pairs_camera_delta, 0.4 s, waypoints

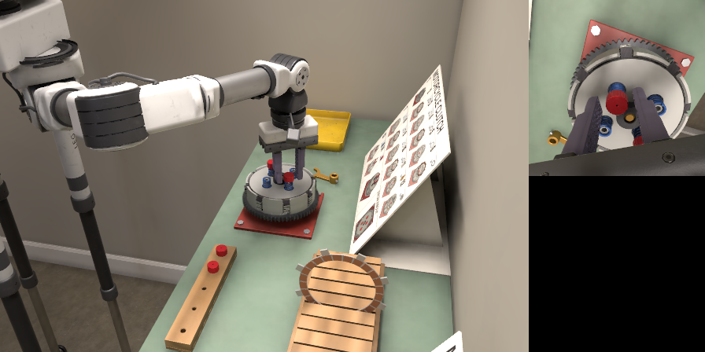R 51 -3 1080, 3 85 53, -96 18 -23, 34. Base. Camera 685, -3 -85 -53

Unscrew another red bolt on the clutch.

position x=+0 y=+0 z=+0 rotation rx=+0.8 ry=+26.1 rz=+16.1 grip=-31 | base forward=+0 left=+0 turn_left=+0.0
